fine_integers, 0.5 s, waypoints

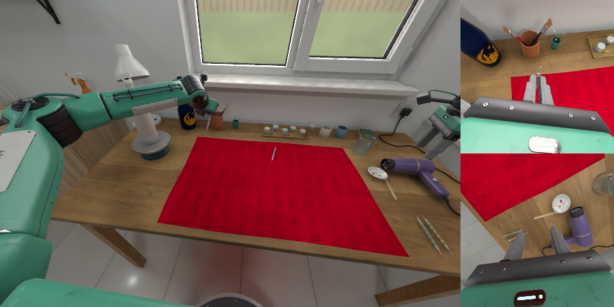R 606 -547 977, 0 0 -100, 96 -27 0, 50. L 811 191 947, 66 -7 -74, -24 -96 -12, 7. Camera 139 10 1306, 74 10 -66, 13 -99 0
60591,-54660,97748,-25071,-18925,11,5050,81079,19144,94732,-28788,4157,-11115,690

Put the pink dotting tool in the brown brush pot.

60590,-54671,97774,-25064,-18922,4,5050,94319,20029,96952,-26992,726,-16476,0
